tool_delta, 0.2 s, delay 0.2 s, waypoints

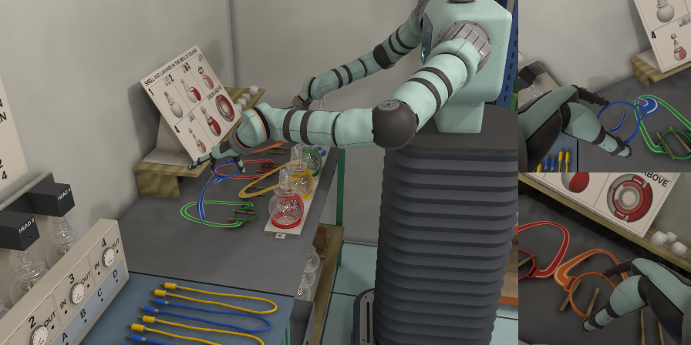R 51 739 1677, -11 94 -31, -93 1 38, 81, tips 8 4 106, 22 82 106, 4 132 82. L -105 579 1118, 4 93 37, 99 1 -13, 81, tips 15 -2 106, 23 -81 107, 3 -129 85. Base. Camera 1596, -2 47 88, 100 5 0

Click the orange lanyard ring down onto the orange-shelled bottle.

R501500495500500498495t502507501i499495502m500500500 L503501502500500500495t501492501i499507501 B500499500
